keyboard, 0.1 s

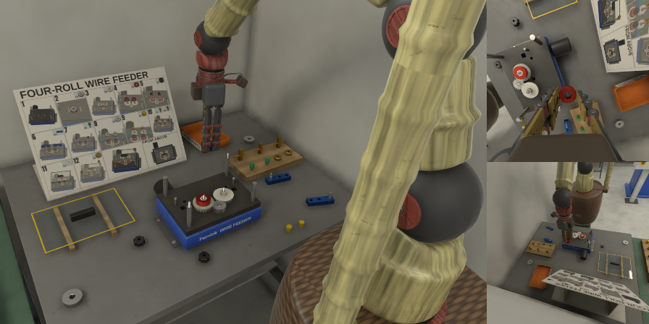R -49 553 896, -1 100 1, -32 -1 95, 37. Base. Camera 726, 5 57 82, 100 -8 0

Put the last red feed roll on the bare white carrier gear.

> d6 r1 s14 q1 x9
